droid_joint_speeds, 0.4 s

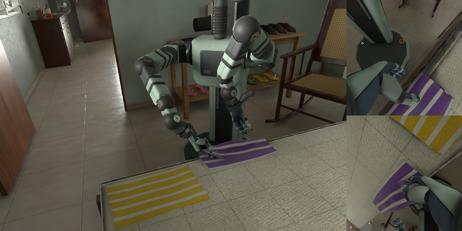R joints 94 9 61 75 26 -44 51, 439 113 71, -54 83 -11, 10 -7 -99, 0, tips 28 66 79, 25 92 102, 4 33 54, -9 32 49. L joints 127 -3 38 143 40 -9 -104, 242 204 47, 31 67 -67, 68 34 65, 60, tips 12 -3 104, 17 -75 105, 3 -76 105, -11 -76 102. Torso joints 441. Camera 1214 375 636, -77 -44 -47, -47 88 -7

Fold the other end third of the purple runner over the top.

[0.00, 0.00, 0.00, 0.00, 0.00, 0.00, 0.00, 1.00, 0.000, 0.000, 0.000, 0.000, 0.000, 0.000, 0.000, 0.000, 0.000, 0.000, 0.000, 0.000, 0.39, 0.53, -0.08, -0.22, -0.14, -0.36, -0.58, 0.50, 0.000, -0.030, 0.000, 0.000, 0.026, 0.000, 0.000, 0.028, 0.000, 0.000, 0.025, 0.000, 0.000]
